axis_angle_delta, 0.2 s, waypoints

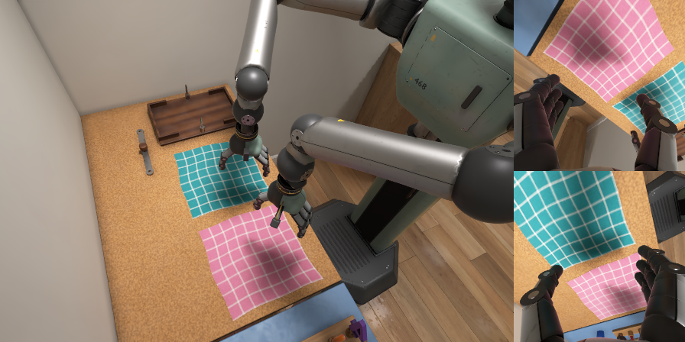R 529 -209 149, 0 0 -100, -90 44 0, 113, tips 0 -67 145, 23 64 147, 0 64 147, -23 64 147. L 527 -2 181, -1 0 -100, 59 -81 0, 116, tips 0 68 145, 23 -66 147, 0 -66 147, -23 -66 147. Base. Camera 806 280 903, -33 -49 -81, -88 47 7

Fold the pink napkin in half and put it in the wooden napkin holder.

right position: 1.0 2.2 -0.3; rotation: 0.01 0.01 1.00 4.0; gripper: 10.5; thumb: 0.0 0.4 0.0; index: 0.0 -0.5 0.0; middle: 0.0 -0.5 0.0; ring: 0.0 -0.5 0.0
left position: 1.3 2.2 -0.8; rotation: 0.02 -0.05 1.00 9.0; gripper: 10.8; thumb: 0.0 -0.2 -0.1; index: 0.0 0.4 0.0; middle: 0.0 0.4 0.0; ring: 0.0 0.4 0.0
